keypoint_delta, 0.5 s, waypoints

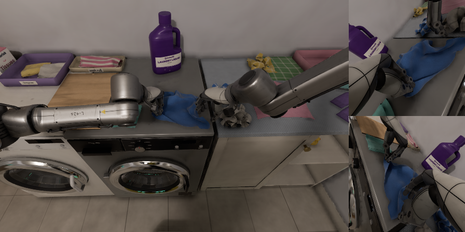R 123 482 425, -3 100 3, -64 -4 77, 41, tips 14 22 134, 25 80 135, 7 80 135, -11 80 132. L -70 505 460, 2 100 2, -44 3 -90, 0, tips 18 -47 135, 27 -53 135, 7 -51 136, -11 -52 132. Base. Head 0 49. Camera 552, 0 76 66, 100 0 0

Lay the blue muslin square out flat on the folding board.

R499521488495500501515502503t501506500i499498500m500499500r500497500 L500500500t502480491i495512495m499507496r500499500 B500500500
